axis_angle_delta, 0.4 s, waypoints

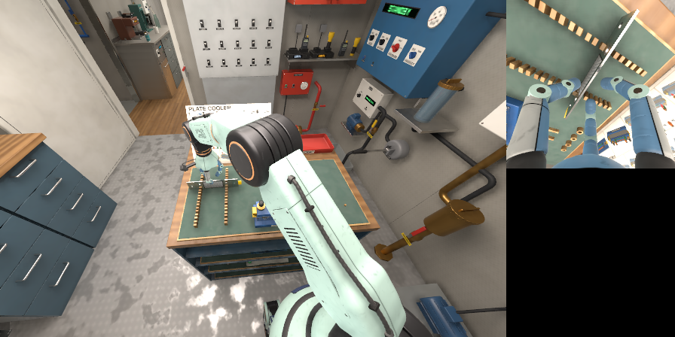R 526 350 95, 0 0 -100, 100 1 0, 36, tips 0 -26 147, 23 13 147, -23 13 147. Base. Head -5 49. Camera 47 203 680, 66 -5 -75, -8 -100 0

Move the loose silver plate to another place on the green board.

position: 0.0 0.0 -2.5; rotation: -0.34 -0.87 0.34 0.1; gripper: 3.6; index: 0.0 0.0 0.0; middle: 0.0 0.0 0.0
base: 0.0 0.0 0.0
